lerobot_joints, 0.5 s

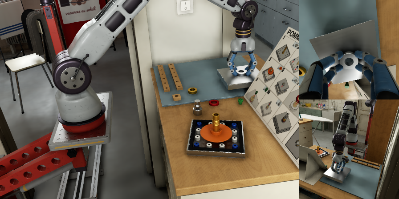R joints -13 46 77 0 57 28, 934 150 67, -1 0 -100, 97 -26 0, 27, tips 19 -21 146, 18 21 146, -18 23 146, -18 -23 146. Torso joints 403. Base. Camera 519 -952 600, 2 87 -48, 99 -8 -11
{"j1.pos": -13.1, "j2.pos": 45.7, "j3.pos": 77.4, "j4.pos": -0.2, "j5.pos": 57.3, "j6.pos": 28.0, "grip.pos": 21, "thumb_x.pos": 18.8, "thumb_y.pos": -21.4, "thumb_z.pos": 146.0, "index_x.pos": 18.4, "index_y.pos": 21.2, "index_z.pos": 146.3, "middle_x.pos": -18.4, "middle_y.pos": 22.9, "middle_z.pos": 146.1, "ring_x.pos": -18.4, "ring_y.pos": -23.3, "ring_z.pos": 146.1, "t1.pos": 402.9, "forward.pos": 0.0, "left.pos": 0.0, "turn_left.pos": 0.0}

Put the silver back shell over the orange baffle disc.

{"j1.pos": -11.6, "j2.pos": 30.1, "j3.pos": 101.1, "j4.pos": -0.4, "j5.pos": 48.8, "j6.pos": 30.8, "grip.pos": 9, "thumb_x.pos": 18.7, "thumb_y.pos": -6.6, "thumb_z.pos": 140.1, "index_x.pos": 18.4, "index_y.pos": -0.7, "index_z.pos": 137.3, "middle_x.pos": -18.4, "middle_y.pos": 2.0, "middle_z.pos": 138.1, "ring_x.pos": -18.4, "ring_y.pos": -1.3, "ring_z.pos": 138.1, "t1.pos": 402.9, "forward.pos": 0.1, "left.pos": 0.1, "turn_left.pos": 0.0}
